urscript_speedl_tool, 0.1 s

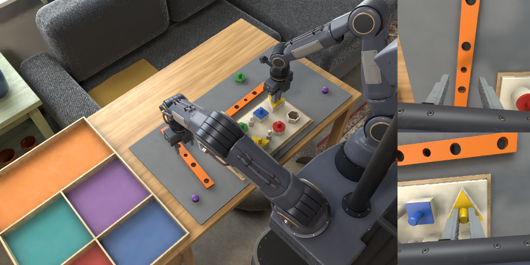R 217 1161 990, 0 100 0, 75 0 66, 15. L -137 1152 776, 1 100 0, 82 0 57, 50. Base. Camera 1233, -6 81 59, 100 7 0

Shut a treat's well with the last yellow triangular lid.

speedl(in_tool([0.005, 0.004, 0.010, 0.00, 0.00, 0.00]), a=5) # right
rq_move(231) # right
speedl(in_tool([0.000, 0.000, 0.000, 0.00, 0.00, 0.00]), a=5) # left
rq_move(139) # left
set_base([0.000, 0.000, 0.00])
